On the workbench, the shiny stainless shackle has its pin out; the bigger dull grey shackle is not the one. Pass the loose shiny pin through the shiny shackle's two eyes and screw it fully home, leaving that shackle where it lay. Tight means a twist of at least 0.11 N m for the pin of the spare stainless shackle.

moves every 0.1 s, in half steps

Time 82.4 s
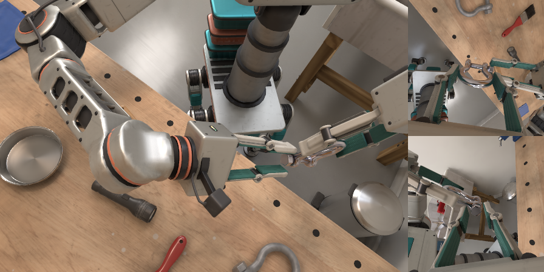C567 R542615284593535512483571432031e435616343 L560606287466594496407466488072e650568333

hold
R499500502494498498500
R499500502458484493500
R499500502418470489500
R502500501385458485500
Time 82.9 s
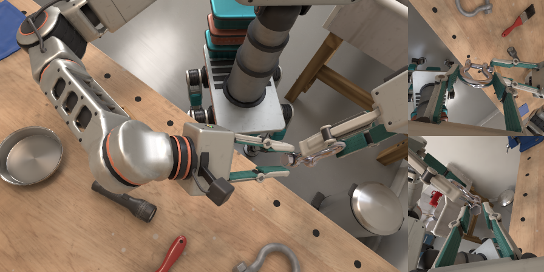C567 R542615285593534512493549413030e435617343 L560606287466594496407466488072e650568333

R502500501373454486500
R502500501369452484500
R500500500367450484500
R500500500367450484500
R500500500367450484500
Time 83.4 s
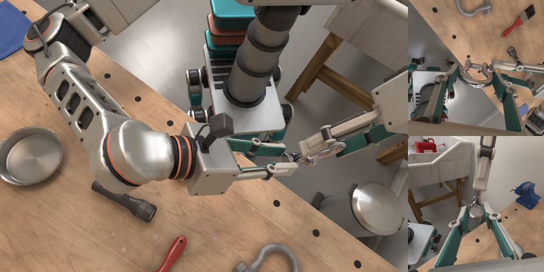C567 R542615285593534513527458414030e437620343 L560606287466594496407466488072e650568333

R500500500367452484500
R500500500367452484500
R500500500369452484500
R500500500369450484500
R500500500369450484500
